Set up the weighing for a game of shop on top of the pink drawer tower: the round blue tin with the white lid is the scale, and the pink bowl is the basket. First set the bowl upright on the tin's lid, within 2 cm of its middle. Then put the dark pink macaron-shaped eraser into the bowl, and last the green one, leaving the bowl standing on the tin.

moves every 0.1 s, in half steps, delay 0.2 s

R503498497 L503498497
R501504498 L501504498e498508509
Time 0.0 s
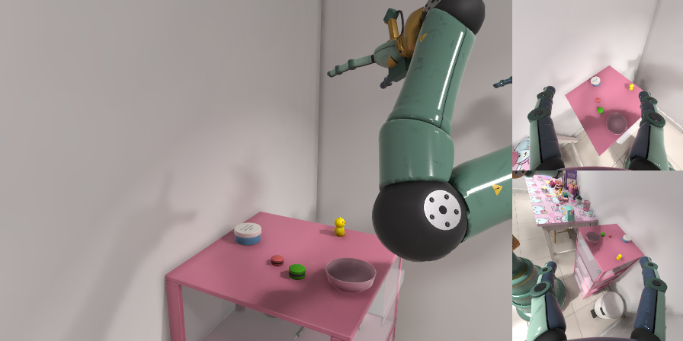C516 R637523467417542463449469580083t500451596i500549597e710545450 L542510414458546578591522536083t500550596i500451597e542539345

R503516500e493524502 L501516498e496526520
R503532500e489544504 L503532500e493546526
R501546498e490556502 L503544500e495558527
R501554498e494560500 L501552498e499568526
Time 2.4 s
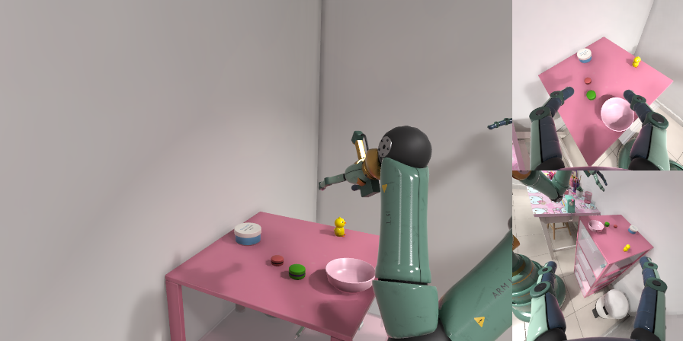C516 R637546467417542463449469580083t500450596i500549597e706571452 L536562419469557576595511530048t500532597i500473597e554590352

L498592506493504486500t500499500i500509498
L500578503495504488500t500504500i500501500
L502566501495504490500t500496499i500506499
L503550500495502493500t500496500i500497501
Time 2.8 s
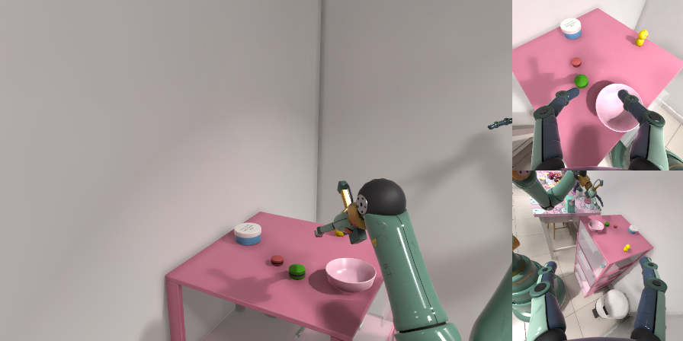C516 R637545467417542463449469580083t500450596i500549597e706571452 L535580420477563574596503527038t500528597i500478596e563597349

L503524500
L501506498t500499500
Li500498500
hold
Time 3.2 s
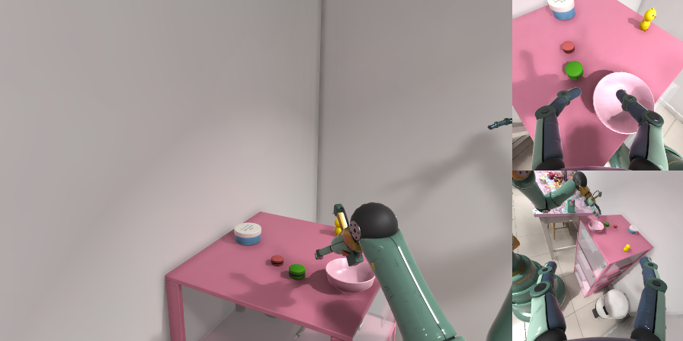C516 R637545467417542463449469580083t500450596i500549597e706571452 L535589421481566573597500526037t500525597i500477597e569600347

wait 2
L501496498
L503494497
L503496497
hold
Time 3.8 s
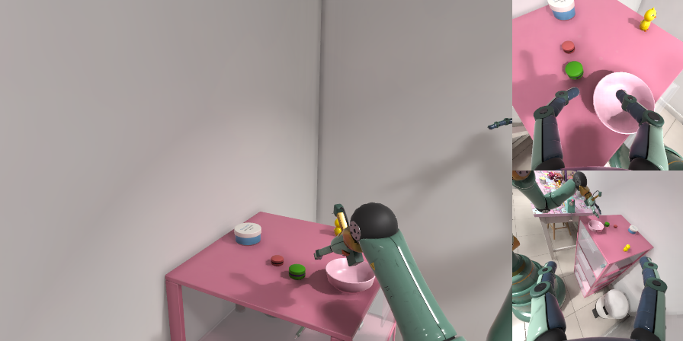C516 R637546467417542463449469580083t500450596i500549597e706571452 L535589421481566573597500526038t500525596i500476597e569600347

hold
L499520507
L498540514
L498546517
L500544516
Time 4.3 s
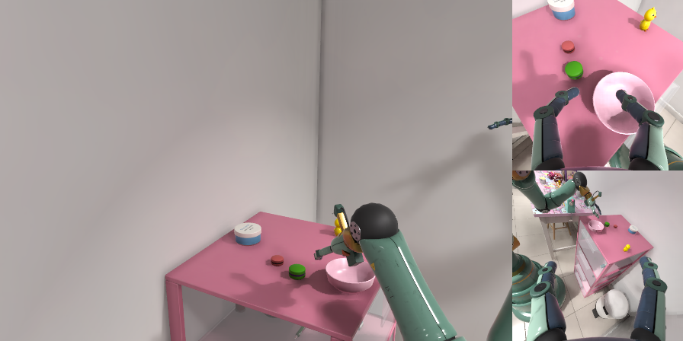C516 R637546467417542463449469580083t500450596i500549597e706571452 L535592422481566573597500526038t500525596i500476597e571602347

L499534513
L499524507
L500512503
hold
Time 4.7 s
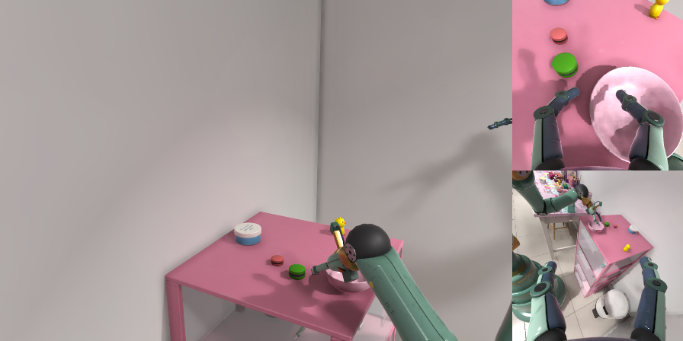C516 R637546467417542463449469580083t500450596i500549597e706571452 L534600425481566573597500526038t500525596i500476597e573603348

hold
L501498498t500495500i500505500
hold
Lt500495500i500505500
Lt500495500i500506500
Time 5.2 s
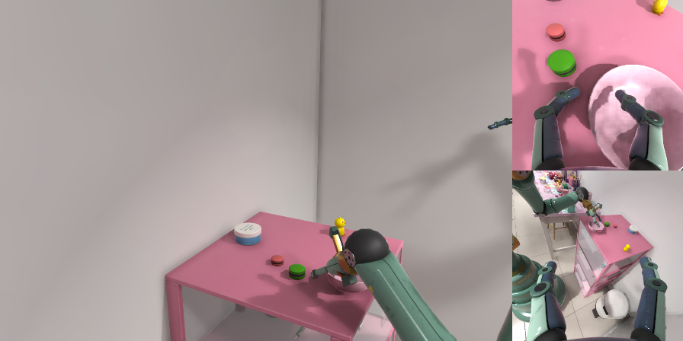C516 R637546467417542463449469580083t500450596i500549597e706571452 L534602426481566573597500526034t500523596i500477597e574604348

Lt500495500i500506500
Lt500495500i500506500
Lt500495500i500506500
Lt500495500i500506500
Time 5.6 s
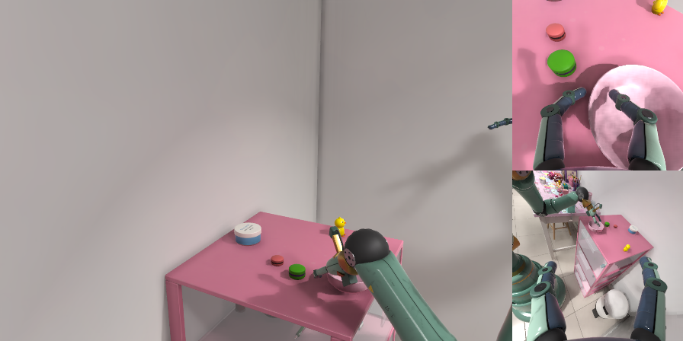C516 R637546467417542463449469580083t500450596i500549597e706571452 L534602426481566573597500526020t500516596i500485597e574604348

Lt500495500i500506500
Lt500495500i500506500
Lt500495500i500506500
Lt500495500i500506500
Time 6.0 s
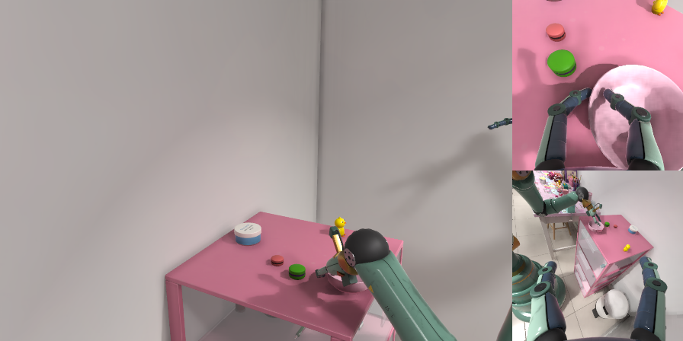C516 R637546467417542463449469580083t500450596i500549597e706571452 L534602426481566573597500526009t500511597i500490597e574604348

Lt500495500i500506500
Lt500497500i500504499
Lt500487492i500520487
Lt500477482i500533469
L500496500t500472473i500536454
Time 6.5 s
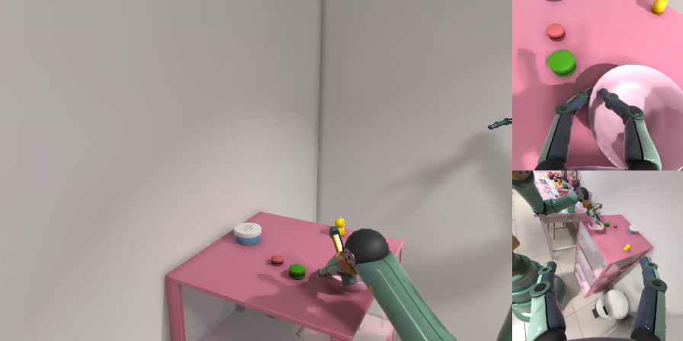C516 R637546467417542463449469580083t500450596i500549597e706571452 L534602426481566573597500526001t500506597i500495598e574604348

L497482503500496500500t500473475i500535456
L491466511500490500500t500474477i500536455
L474458527500482500500t500475478
L453458544500478500500
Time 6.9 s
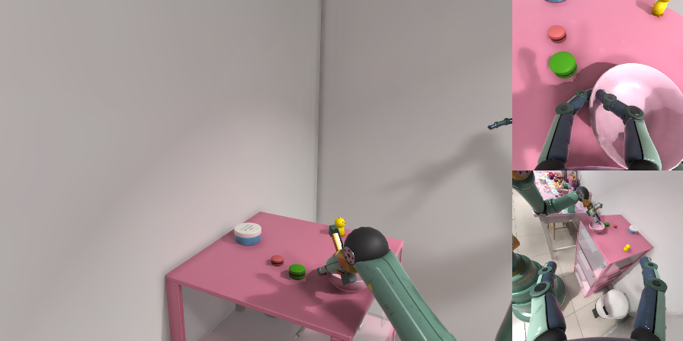C516 R637546467417542463449469580083t500450596i500549597e706571452 L534599427479566572596500528000t500503594i500496597e571603351

L439466555500476500500
L432474560500474500500
L429478563502472501500
L427480566502472501500
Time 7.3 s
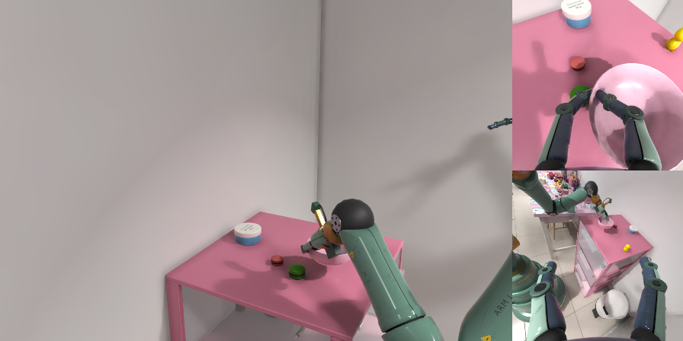C516 R637546467417542463449469580083t500450596i500549597e706571452 L524592435469566569591500541000t500503594i500496597e563601361

L425480568500474500500
L425480568500474500500
L431480564502474501500
L436482561502474501500t500476479i500536453
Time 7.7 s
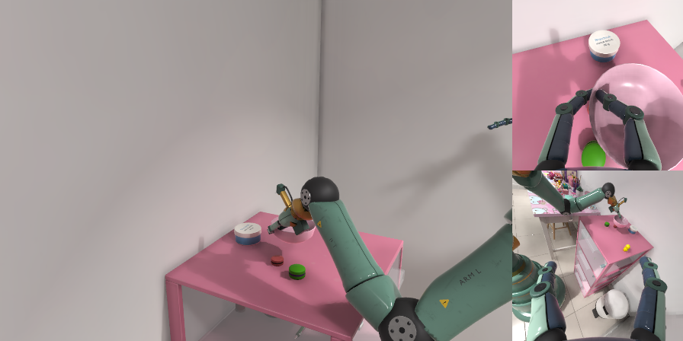C516 R637546467417542463449469580083t500450596i500549597e707571452 L508588450456566561581500559000t500503594i500496597e554594377

L444486555500478500500
L452492546500480500500
L461500535500484500500
L474508527500488500500
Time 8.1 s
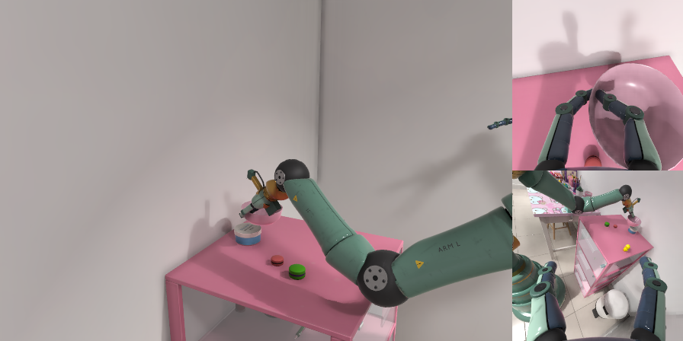C516 R637546467417542463449469580083t500450596i500549597e707571452 L492585465444566551567500574000t500502594i500496597e551581398

L487506515502492501500
hold
Lt500476480
hold
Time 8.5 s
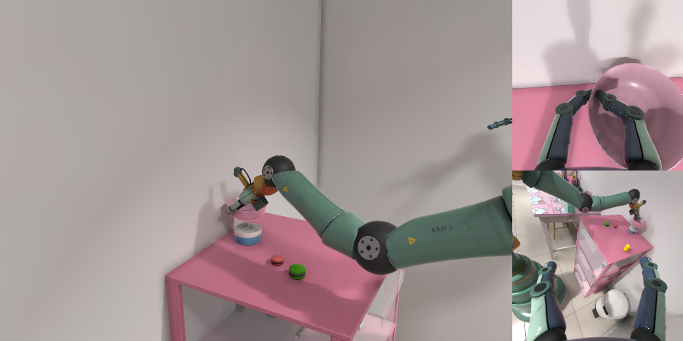C516 R637546467417542463449469580083t500450596i500549597e707571452 L486586470440565546561500579000t500502594i500496597e551577404

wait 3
L504498495
hold
Lt500476481i500536452
hold
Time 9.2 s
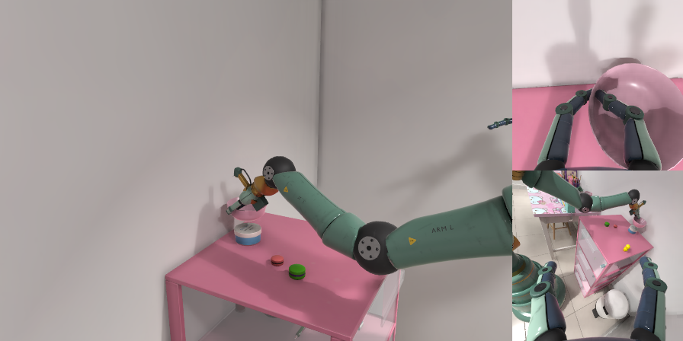C516 R637546467417542463449469580083t500450596i500549597e707571452 L487586470440565547561500579000t500502594i500496597e551577404

hold
L503510497500500497500
L503522497500500494500
L504526495
L504522495501500496500
L502516494
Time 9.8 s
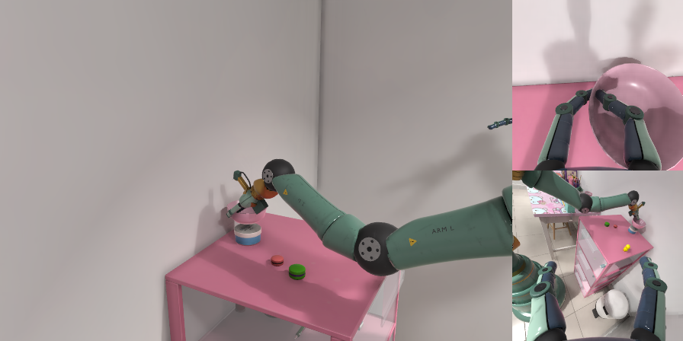C516 R637546467417542463449469580083t500450596i500549597e707571452 L487590470442567546561498579000t500502594i500496597e552578403

L501512496500500497500t500477482i500536451
hold
L503500497
hold
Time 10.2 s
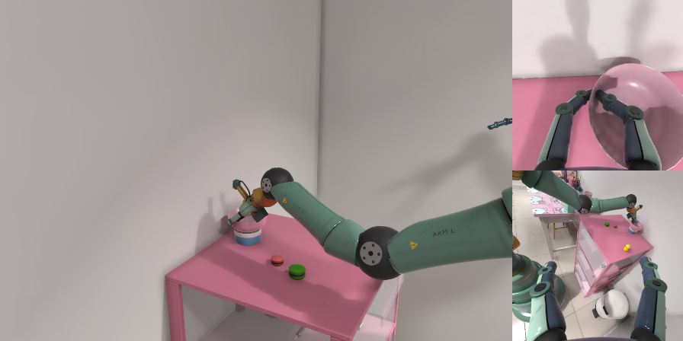C516 R637546467417542463449469580083t500450596i500549597e707571452 L487594469443568547561497579000t500503594i500496597e552579403

hold
Lt500481487i500533465
Lt500493497i500515492
Lt500501500i500499500
Lt500503500i500497500
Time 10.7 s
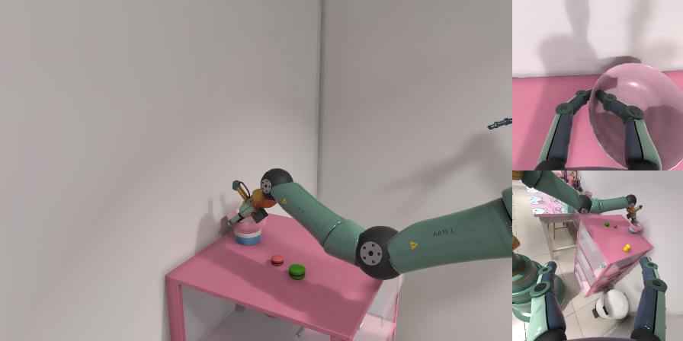C516 R637546467417542463449469580083t500450596i500549597e707571452 L487594469443568546561497579000t500503595i500496597e552579403

Lt500505500i500496500
Lt500519501i500483499
Lt500525501i500479499
Lt500517501i500483499
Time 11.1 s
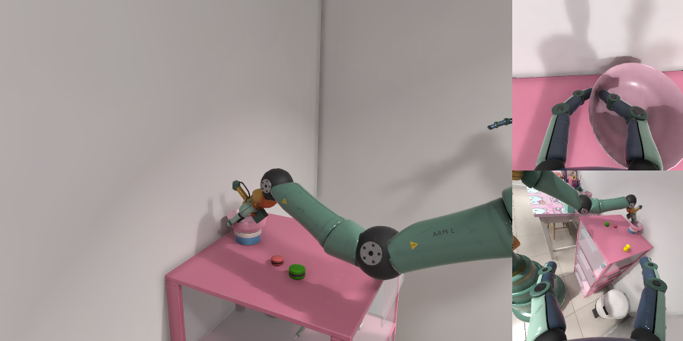C516 R637546467417542463449469580083t500450596i500549597e707571452 L487594469443568546561497579009t500510595i500490598e552579403

hold
hold
L503494497i500499500
L509480492
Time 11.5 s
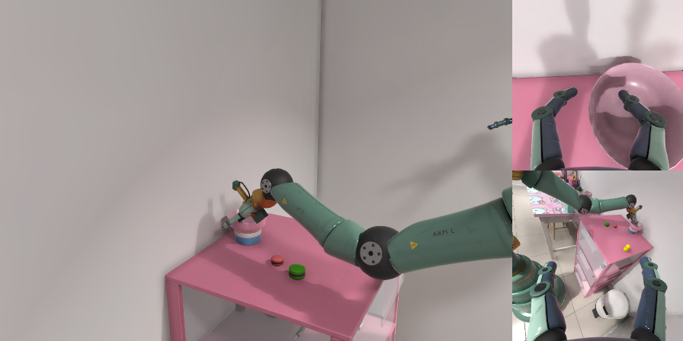C516 R637546467417542463449469580083t500450596i500549597e707571452 L487594469443568546561497579043t500527596i500473597e552579403

L519466485500500503500e495506485
L535460469
L553462454500500503500
L567476441
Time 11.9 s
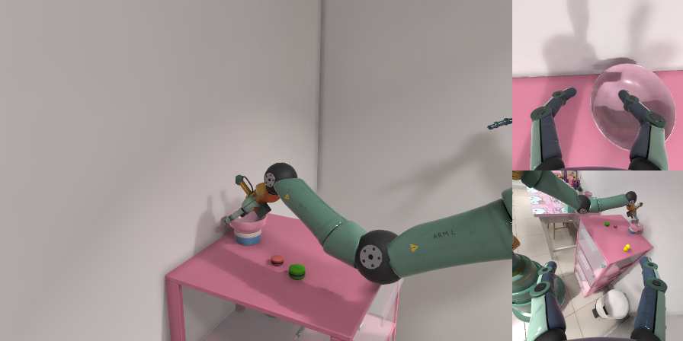C516 R637546467417542463449469580083t500450596i500549597e707571452 L489589467443567546561498579043t500527596i500473597e551580401

L572494435500500503500
L572506435502500504500
L567512439
L557518446500500503500e523534443
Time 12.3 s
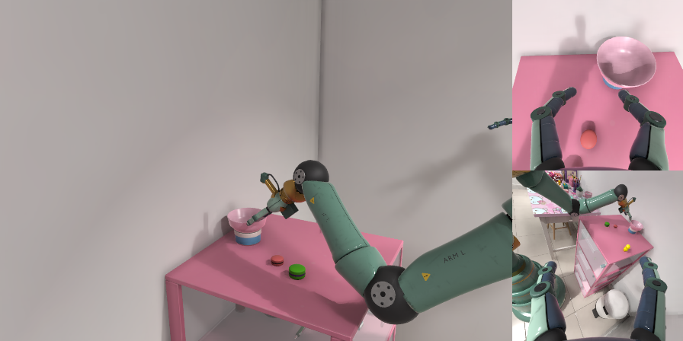C516 R637546467417542463449469580083t500450596i500549597e707571452 L503586455441566547561499579043t500527596i500473597e553590389

L548524454
L533530468500500503500
L520532483
L509520492
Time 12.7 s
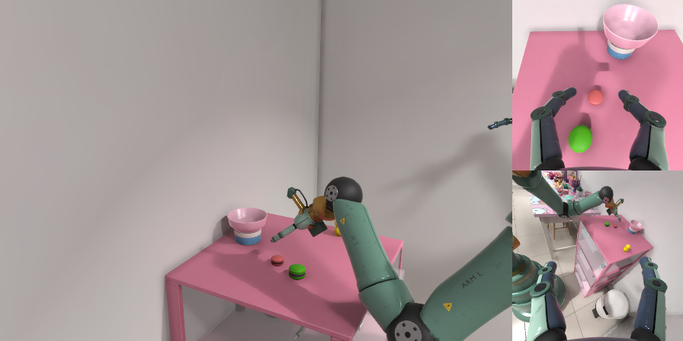C516 R637545467417542463449469580083t500450596i500549597e707571452 L515592443440564547561500579043t500527596i500473597e560599374

hold
hold
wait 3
L500498500
hold
